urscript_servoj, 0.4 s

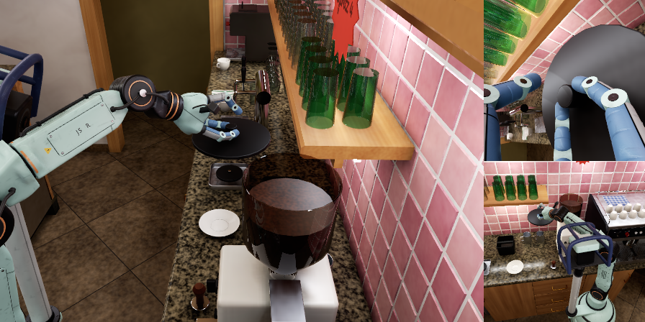R joints -49 -2 76 -24 46 -156, 447 373 560, 75 44 -50, -43 -25 -86, 37, tips 0 -38 146, 19 8 151, -19 8 151. Torso joints 322. Camera 478 -467 1011, 0 84 -55, 100 1 1
servoj([-0.8477, -0.0269, 1.3300, -0.4209, 0.8061, -2.7225])
rq_move(189)
set_thumb([0.000, -0.038, 0.146])
set_index([0.019, 0.008, 0.151])
set_middle([-0.019, 0.008, 0.151])
set_torso([0.322])

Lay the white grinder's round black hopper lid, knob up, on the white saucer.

servoj([-0.8771, -0.0066, 1.5607, -0.4164, 0.5456, -2.7160])
rq_move(215)
set_index([0.003, 0.004, 0.146])
set_middle([-0.004, 0.004, 0.146])
